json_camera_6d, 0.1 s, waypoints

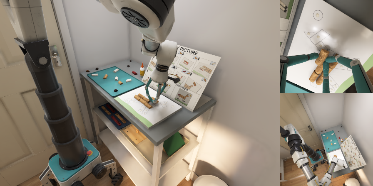R 68 38 832, -14 72 68, -79 34 -52, 13, tips 0 -29 199, 4 1 200, -5 2 200. Base. Camera 532, 0 -84 -55
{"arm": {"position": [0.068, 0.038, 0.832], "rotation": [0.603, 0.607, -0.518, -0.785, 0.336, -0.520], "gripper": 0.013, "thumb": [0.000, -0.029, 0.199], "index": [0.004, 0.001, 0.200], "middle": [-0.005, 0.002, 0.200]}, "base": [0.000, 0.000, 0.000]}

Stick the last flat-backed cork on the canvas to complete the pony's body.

{"arm": {"position": [0.068, 0.053, 0.842], "rotation": [0.591, 0.613, -0.525, -0.795, 0.329, -0.510], "gripper": 0.011, "thumb": [0.000, -0.023, 0.198], "index": [-0.005, -0.003, 0.196], "middle": [0.006, -0.003, 0.196]}, "base": [0.000, -0.001, 0.000]}
